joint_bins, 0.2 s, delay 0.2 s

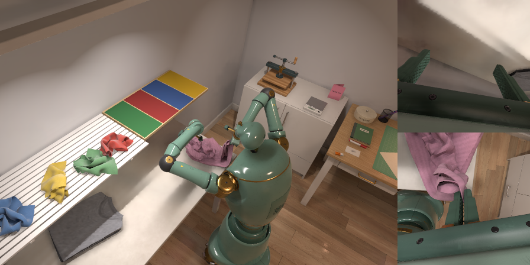R joints 150 21 -99 139 139 -101 109, 354 -99 990, 38 -18 -91, 50 -79 37, 4. L joints 122 38 -89 115 126 -132 -24, 543 199 1000, 41 29 -86, -58 82 -1, 107. Torso joints 195. Base. Camera -370 973 2302, 49 -51 -70, -66 -74 8

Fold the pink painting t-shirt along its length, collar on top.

128 128 128 128 128 128 128 10 128 128 128 128 128 128 128 249 128 128 119 137
